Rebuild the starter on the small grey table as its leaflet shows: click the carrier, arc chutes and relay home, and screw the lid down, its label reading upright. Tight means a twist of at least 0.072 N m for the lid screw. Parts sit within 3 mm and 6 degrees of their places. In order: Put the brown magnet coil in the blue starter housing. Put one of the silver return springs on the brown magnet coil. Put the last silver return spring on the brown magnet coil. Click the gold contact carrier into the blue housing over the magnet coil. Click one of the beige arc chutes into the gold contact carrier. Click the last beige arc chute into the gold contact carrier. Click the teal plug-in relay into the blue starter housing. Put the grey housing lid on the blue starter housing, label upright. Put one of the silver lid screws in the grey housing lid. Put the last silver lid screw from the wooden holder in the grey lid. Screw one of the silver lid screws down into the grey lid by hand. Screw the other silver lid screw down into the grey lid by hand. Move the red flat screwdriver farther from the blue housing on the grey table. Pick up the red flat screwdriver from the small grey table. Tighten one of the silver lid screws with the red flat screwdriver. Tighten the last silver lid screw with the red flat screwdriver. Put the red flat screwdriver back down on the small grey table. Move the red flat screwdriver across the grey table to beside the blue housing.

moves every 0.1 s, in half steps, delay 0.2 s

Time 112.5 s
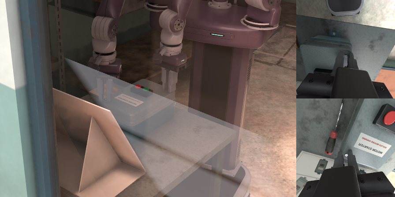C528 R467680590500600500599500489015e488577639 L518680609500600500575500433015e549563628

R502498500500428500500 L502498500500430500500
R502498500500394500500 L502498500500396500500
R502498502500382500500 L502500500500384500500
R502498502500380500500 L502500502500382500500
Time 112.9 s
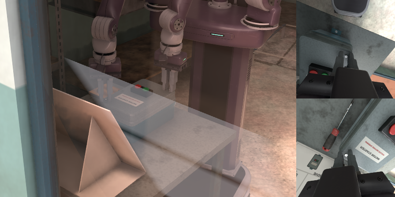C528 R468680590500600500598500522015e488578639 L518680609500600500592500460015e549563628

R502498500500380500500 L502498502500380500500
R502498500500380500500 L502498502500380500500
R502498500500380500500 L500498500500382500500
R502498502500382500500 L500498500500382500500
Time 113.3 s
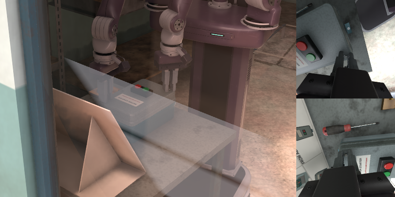C528 R468680590500600500547500588015e488578639 L518680609500600500590500543015e549563628

R502498502500380500500 L502498502500382500500
R502498502500380500500 L502498502500382500500
R502498502500380500500 L502498502500382500500
R502498502500380500500 L502498500500382500500
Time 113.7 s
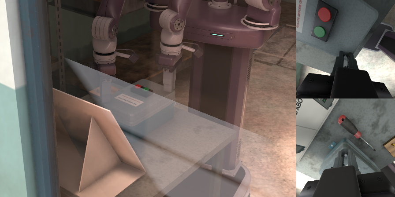C528 R468680590500600500465500594015e488577639 L518680609500600500528500596015e549563628

R502498502500380500500 L502498502500380500500
R502498502500380500500 L502498502500380500500
R502498502500380502500 L502498500500382500500
R502498502500382502500 L502498500500382500500
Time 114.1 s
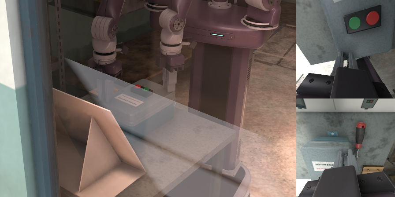C528 R468680590501600500406501534015e488577639 L518680609500600500446500584015e549563629

R502498500500382500500e500504498 L502498500500382500500e495498493
R502498500502382500500 L502500502500382502500
R502498502500380502500 L502500500500382502500
R502500502500380500500 L504500503500382500500
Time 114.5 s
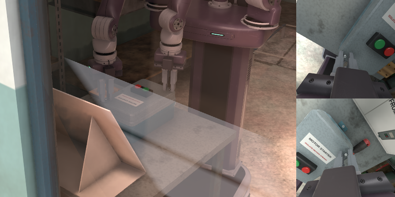C528 R468680590500600500412500452015e488577639 L518680609500600500401500516015e549563628

R502496500500380500500 L502498500500382500500
R502496500500382500500 L502498500500382500500
R502498500500380500500 L502498500500382500500
R500498502500380500500 L502498502500382502500
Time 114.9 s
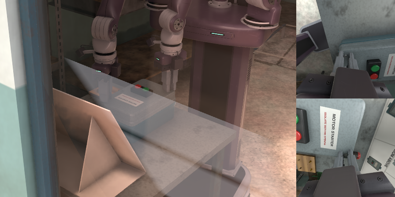C528 R468680590500600500479500402015e488578639 L518680609500600500423500436015e549563628

R500498502500382500500 L502500502500382502500
R502498502498408500500 L502500502500408500500
R502498500498452500500 L502498502500454500500
R502498500
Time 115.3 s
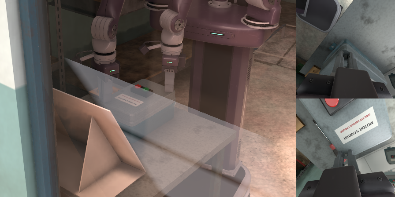C528 R468680590500600501559501419015e488578639 L518680609500600500496500400015e549563628

hold
hold
L502498500500500500500
R502498502500500500485 L502498500500500500485
hold
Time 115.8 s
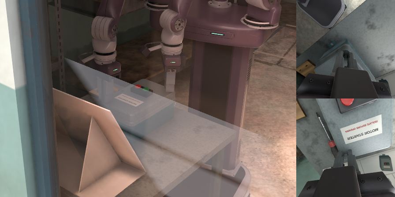C528 R468680590500600500569500427015e488577639 L518680609500600500508500400015e549563628

hold
hold
R502498502500508502500 L500498502498508500500
R502498502500548502500 L500498502500546500500
R502498502500592500500 L500498502500590500500
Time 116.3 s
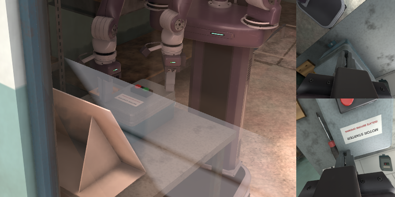C528 R468680590500600500568500427008e488577639 L518680609500600500507500400008e549563628

R500498502500614498500 L500498502500612500500
R500498502500618500500 L500498502500618500500
R502498502500618500500 L500498502500618500500
R502498502500620500500 L500498502500618500500
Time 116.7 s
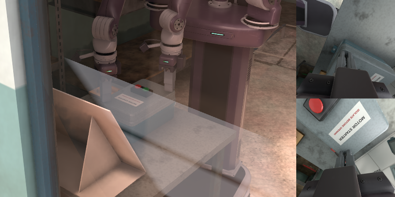C528 R468680590500600500521500402008e488577639 L518680609500600500456500410008e549563628

R502498500500618500500 L500498502500618500500
R500498500500618500500 L500498502502618500500
R500498500500620500500 L500498502502618500500
R500498500498618500500 L500498502500616500500
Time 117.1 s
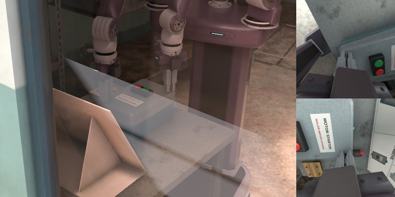C528 R468680590500600500440500420008e488577639 L518680609500600499404500474008e549563628

R500498500498618500500 L498498502500618502500
R500498500498620500500 L498498502500618500500
R500498500500620500500 L498498502500618500500
R500498500498620500500 L498500502500618500500
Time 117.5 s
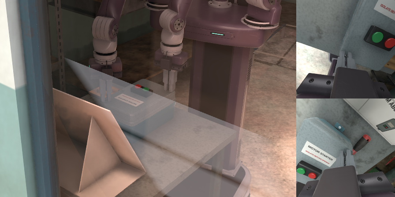C528 R468680590500600500400500492008e488577639 L519680609500600500416500555008e549563628

R500498502498618500500 L498498502500618502500
R500498502498618500500 L498498502500618502500
R500498502500618500500 L498498502500618500500
R500496502500620500500 L498498502500618500500
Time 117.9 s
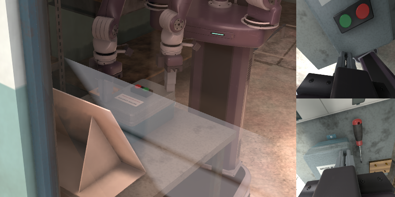C528 R468680590500600500429500571008e488577639 L519680609500600500486500599008e549563628

R500498502500620500500 L498498502500618500500
R502498502498620500500 L497498504500618502500
R502498502498618502500 L498498502500618502500
R502498502500620500500 L500498502500618502500
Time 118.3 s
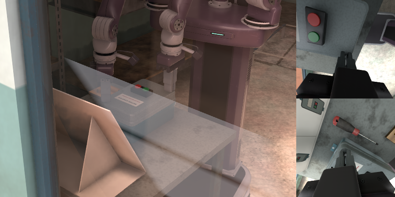C528 R468680590500600500507500600008e488578639 L518680609501600500565499576008e549563628

R502498502500620500500 L500498502500618502500
R502498502500618500500 L500498502500618500500
R500498502500618500500 L500498502500618500500
R502498502500612500514 L500498502500610500514
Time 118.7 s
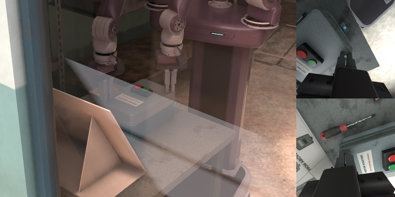C528 R468680590500600500580500559008e488577639 L518680609500600500600500501008e549563628

R502498502500572500507 L500498502500570502507
L500498502500528502500
hold
hold
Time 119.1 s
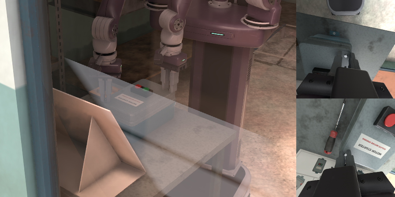C528 R468680590500600500600500491008e488577639 L518680609500600500576499435017e549563628

hold
R500498502500492500500 L502498500500492500500
R500498502500452500500 L502498500500454500500
R502498500500410502500 L500498500500410500500
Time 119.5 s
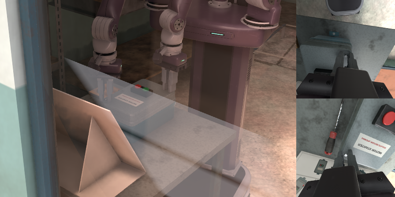C528 R468680590500600500599500490015e488577639 L518680609500600500574500433015e549563628

R502496500500386502500 L500498502500386500500
R502496500500380500500 L502498502500382500500
R502498500500380500500 L504498503500382500500
R502498500500382500500 L502498500500382500500
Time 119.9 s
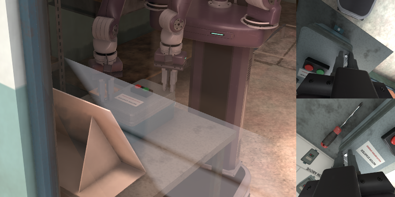C528 R468680590499600500591501542015e488577639 L518680609500600500598500480015e549563628

R502498502500380500500 L502498500500380500500
R500498502500382500500 L502498502500382500500
R500498502500380500500 L502498502500382500500
R502498500500382500500 L502500502500384500500
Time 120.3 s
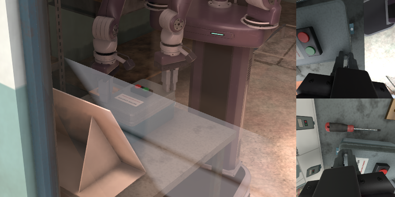C528 R468680590500600500528501596015e488577639 L518680609500600500580500560015e549563628

R502498500502382500500 L502500502500382500500
R502500500502382500500 L502498502500382500500
R502498502500380500500 L500498500500382500500
R502498502500382500500 L500498500500384500500
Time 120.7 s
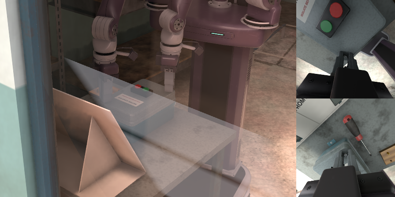C528 R468680590500600500446500584015e488577639 L518680609500600500507500600015e549563628

R500498502500382500500 L502500500500382500500
R502498500500380500500 L502500500500382502500
R502498500500380500500 L502500502500382502500
R502498500500382502500 L502498502500382500500
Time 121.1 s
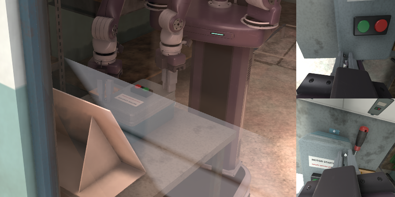C528 R468680590500600500401500514015e488577639 L518680609500600500430500572015e549563628

R502498502500382502500 L502498502500382500500
R502498502500380500500 L500498502500382500500
R502498502500380500500 L500498502500382500500
R502496500500380500500 L500498502500382500500
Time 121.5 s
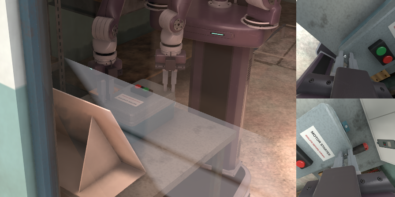C528 R468680590500600500424500434015e488577639 L518680609500600500400500495015e549563628

R502496500500380500500 L502498502500382500500
R502498500500382500500 L502498500500382500500
R502498502500382500500 L502498500500382500500
R502498502500388500500 L502500500498390500500
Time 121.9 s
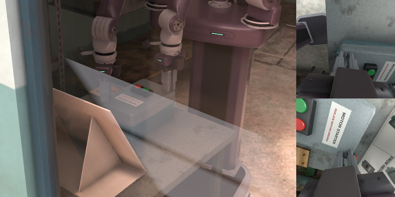C528 R468680589500600500501500400015e488577639 L518680609500600500438500422015e549563628

R502498502500428500500 L502500500498430500500
hold
L502498502500496502500
hold
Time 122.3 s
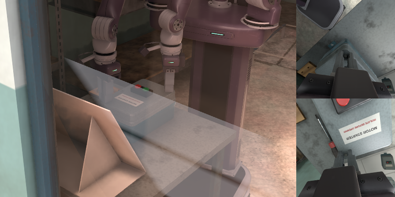C528 R468680590500600501568500427015e488577638 L518680609501600500507500400015e549563628

L502498500500500500500
hold
hold
R500498500498500502485 L502498502500500500485
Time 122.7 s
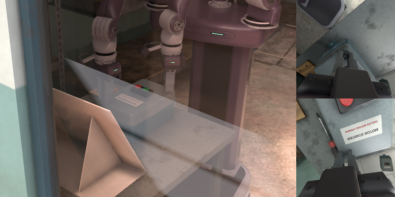C528 R468680590500600501568500427015e488577638 L518680609500600500507500400015e549563628

hold
R502498502500500500500
hold
R502498502500508500500 L502498502500508500500
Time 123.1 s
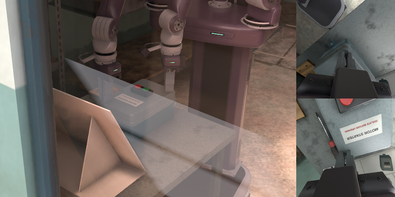C528 R468680590499600500568500427008e488577639 L518680609500600500507500400008e549563628

R502498502500546500500 L502498502500548500500
R502498502500590500500 L502498500500590500500
R502498502500614500500 L502498500500612500500
R502498502500618500500 L502498500500616500500
